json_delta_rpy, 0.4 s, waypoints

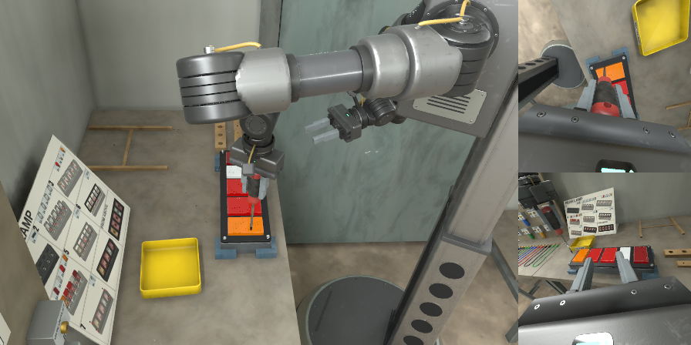R 334 -15 200, 69 69 -21, 71 -71 0, 41. L 379 283 222, 1 0 -100, 100 -5 1, 32. Base. Camera 94 1015 967, 27 -70 -66, -91 -40 6

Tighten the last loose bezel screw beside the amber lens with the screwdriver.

{"right": {"position": {"x": -0.3, "y": -0.3, "z": 0.0}, "rotation": {"roll": 0.0, "pitch": -0.1, "yaw": 0.0}}, "left": {"position": {"x": -33.6, "y": -16.6, "z": -2.1}, "rotation": {"roll": -0.1, "pitch": 0.3, "yaw": 6.0}, "grip": 0.00}}
